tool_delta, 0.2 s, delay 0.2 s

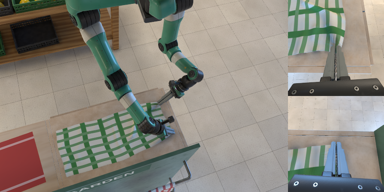R 246 1324 469, 60 78 16, 26 0 -97, 2. L 191 1326 631, -61 75 -27, -40 0 92, 2. Base. Camera 2488, 7 89 45, 100 -8 0

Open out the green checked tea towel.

R500500504500500500499 L497499501500499500503 B500500500
